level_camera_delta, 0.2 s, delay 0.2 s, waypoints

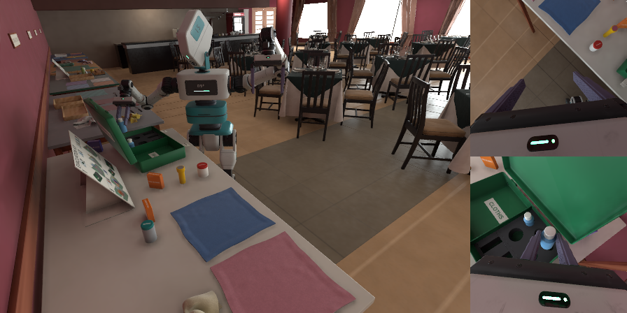R -722 541 1472, -7 78 -63, -99 0 11, 39. L 147 312 1235, -2 95 -30, -100 0 7, 128. Base. Camera 1500, -2 48 88, 100 3 0

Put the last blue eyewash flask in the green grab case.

R525538457493499499495 L500500500 B500500500
